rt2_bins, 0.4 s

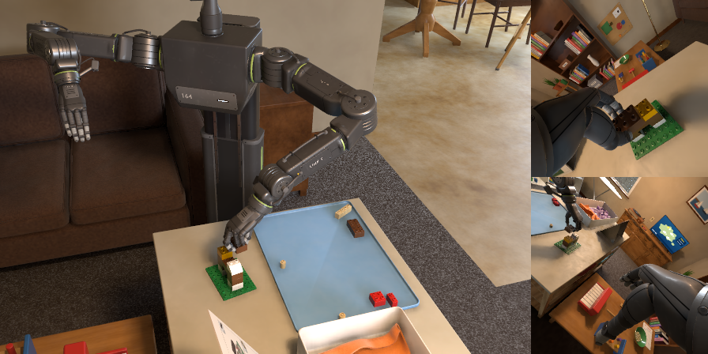R 440 -225 358, 0 0 -100, 79 61 0, 81, tips 13 -10 103, 18 89 104, 3 90 105, -11 90 102, -24 88 86. L 511 224 123, 1 -1 -100, -70 71 -1, 26, tips 13 -21 104, 20 -59 105, 4 -59 105, -8 -33 52, -17 -32 46. Base. Camera 1500 554 1054, -80 -21 -57, -26 96 1

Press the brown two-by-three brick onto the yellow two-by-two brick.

0 128 128 128 128 128 128 0 128 128 128 128 128 128 128 128 128 128 128 128 128 128 128 124 109 118 127 128 123 219 128 128 128 128 128 128 128 128 128 128 128 128 128 128 128 128 128 128
